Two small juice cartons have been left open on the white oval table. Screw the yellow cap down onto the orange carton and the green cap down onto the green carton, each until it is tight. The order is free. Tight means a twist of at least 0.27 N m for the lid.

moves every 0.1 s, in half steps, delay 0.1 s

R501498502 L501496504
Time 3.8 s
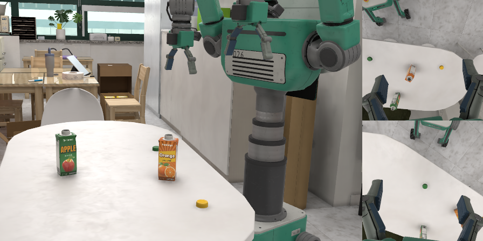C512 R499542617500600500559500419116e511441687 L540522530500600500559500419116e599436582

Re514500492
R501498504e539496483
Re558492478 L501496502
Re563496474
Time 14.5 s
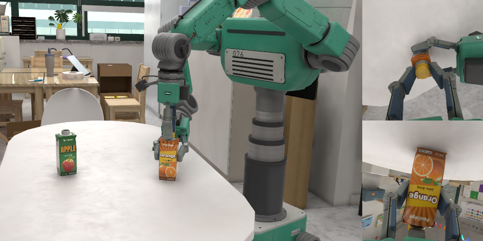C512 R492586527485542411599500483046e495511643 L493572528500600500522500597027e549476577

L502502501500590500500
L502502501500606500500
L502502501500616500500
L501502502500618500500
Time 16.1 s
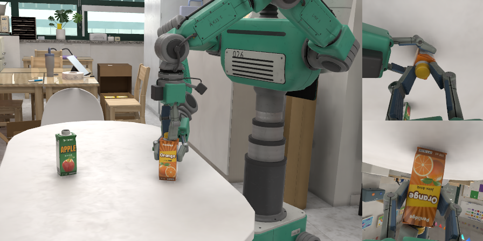C512 R492586527485542411599499483046e495511643 L493572528500600500535500406027e563476554

hold
hold
hold
hold
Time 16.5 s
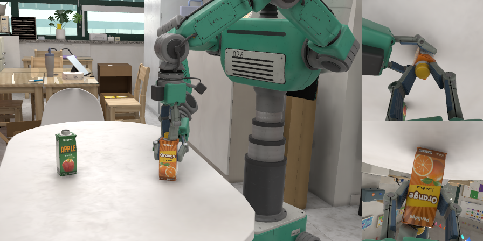C512 R492586527485542411599499483046e495511643 L493572528500600500548500412027e562476555

L501498504500528500500
L501498504500560500500
L501498504500590500500
L501498502500604500500
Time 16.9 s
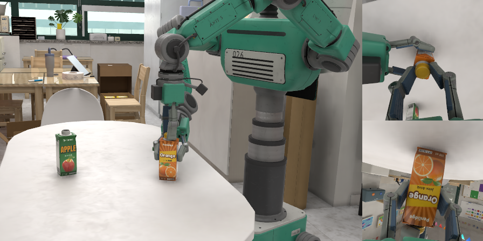C512 R492586527485542411599499483046e495511643 L493572528500600500513500401027e564477552

L501498502500612500500
L501498502500614500500
L501498504500614500500
L501498504500610500500e514530467
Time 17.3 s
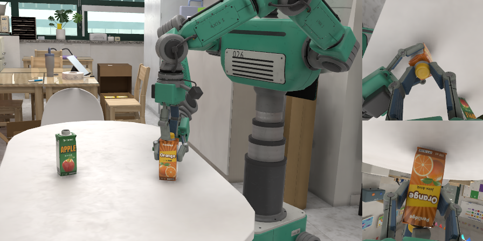C512 R492586527485542411599499483046e495511643 L493572528500600500438500421027e567480546

L501496504500584500500
L501496502500556500500
L501496502500542500500
L501496504498538501500
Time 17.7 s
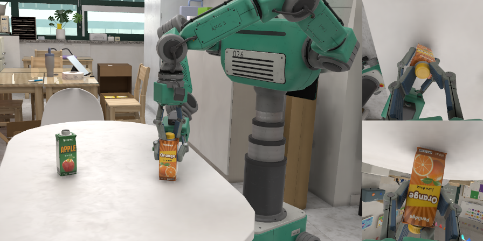C512 R492586527485542411599499483046e495511643 L493572528500600500407500462027e569483543

L501496504500538500500
L501496504500536500500
L501496502500530500500
L501496504500526500500
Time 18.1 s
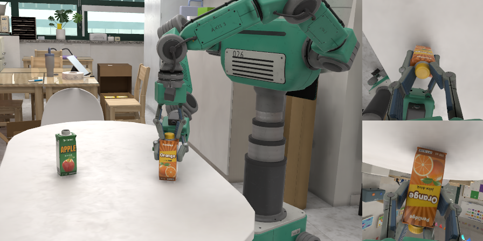C512 R492586527485542411599499483046e495511643 L493572528500600500402500482027e570484541

L501496504500524500500
R501496504500500500500 L501496502500500500500
L501496502500490500500
hold
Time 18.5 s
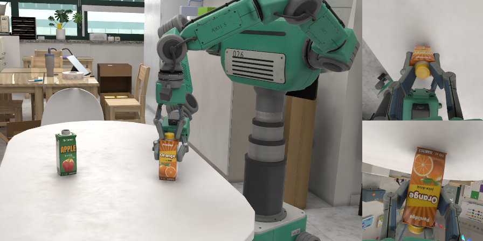C512 R492586527485543411599499483046e495511643 L493572528500600500401500487027e570484541

hold
hold
L501496504500524500500
L501496504500548500500
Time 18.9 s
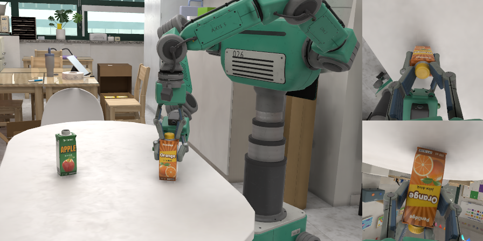C512 R492586527484542411598499482046e495511643 L492572528500600500400500497027e570485541

L502496501500562500500
L502496501500564500500
L501496502500550500500
L501496504498534501500
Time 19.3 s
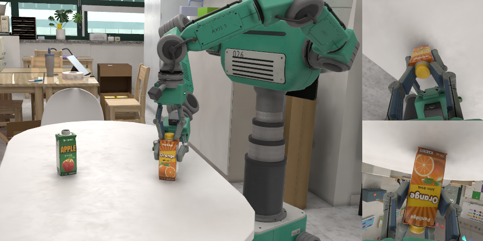C512 R492586527483542411598499481047e496510642 L493572528500600501405500533027e571487539

R501496504500500500500 L501496504500494500500
L501496504500486500500
hold
hold
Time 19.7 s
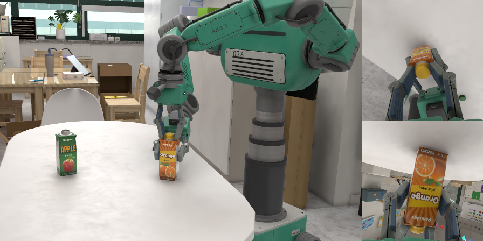C512 R492586527484542411598499482047e496510642 L493572528501600500404500529027e571486540

hold
R501496502501500502529 L501496502501496502515
Re499512498
hold
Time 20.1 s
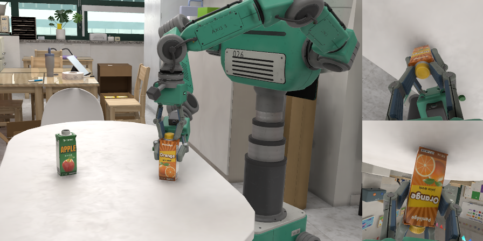C512 R492586527484543411598500482047e495511642 L493572528500600501404500528027e571486539

hold
hold
R501496504
hold
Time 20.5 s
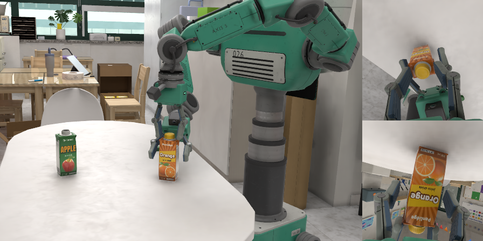C512 R492586527484543411598500482076e495511643 L493572528500600501404500528042e571486539

hold
R503486526e480494510 L501484504
R508472550e454478529 L501470504
R511446570e443454543 L501452504
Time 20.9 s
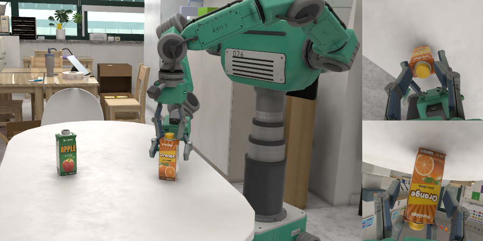C512 R493584531483543411598500481076e491508646 L493570528500600501404499528042e572485540

R515426577e455428548 L501444504499500498500
R512404567 L501436502
R511396553 L503440503
R509396539 L502442501
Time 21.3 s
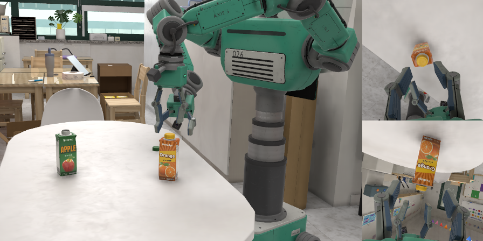C512 R495567544483542411598500481076e485490655 L493559528500600501404500528042e573480541

R509406531 L501450502
R504424522 L501460502
R502444516 L501470504
R500468508
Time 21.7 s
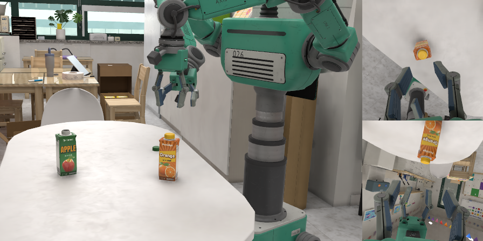C512 R497551549483543411598500482076e488476661 L493550528500600501404500528042e574477542

R501486504 L501492502
L501496502
hold
hold
B507504504
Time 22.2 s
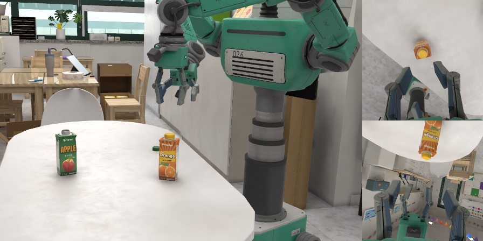C512 R497551549483543411598500482076e488474662 L493550528501600501404500528042e574477543

B519510511
B533517519
B543523526
B551528530
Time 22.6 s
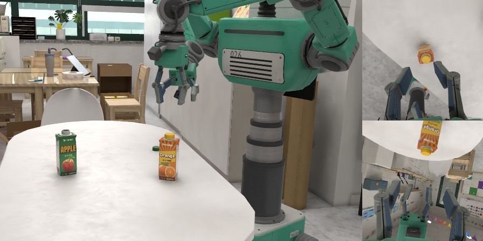C512 R496550538487542410599500485076e483475645 L493550516501600500403501524042e575477531

B555530532
B555529532
B550527530
B542522526
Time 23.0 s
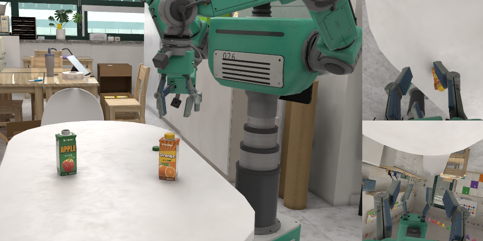C512 R498551506495543410600500494076e475474614 L497550484500600501401500515042e577477507

L501494508498500500500 B531516519
B518509511
hold
hold
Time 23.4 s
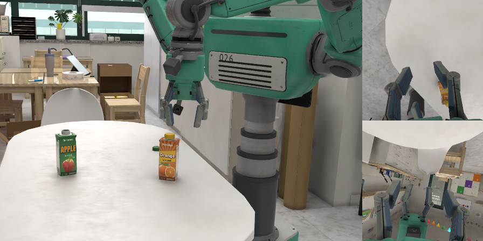C512 R501551490499543410600500499076e472474601 L501551469500600501401500510042e578476499

hold
hold
hold
hold
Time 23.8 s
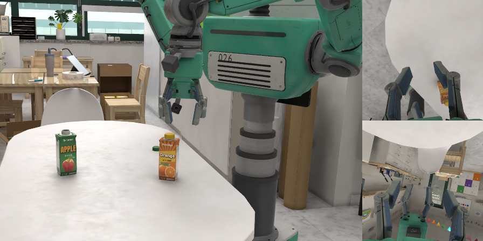C512 R500551492499542409600500499076e472474602 L500550470500600500401500510042e578477499

hold
hold
hold
L498496504
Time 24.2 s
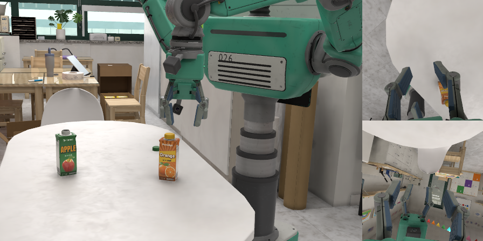C512 R501551492499543410600500499076e473474601 L501550470500600500401500510042e579477499

R499498508500500500476 L499496506500498500534
R497500528504494500500 L493496513506488499500
R491504555510486501500 L484496524512476501500
R482510586518476502500 L475496533518462500500
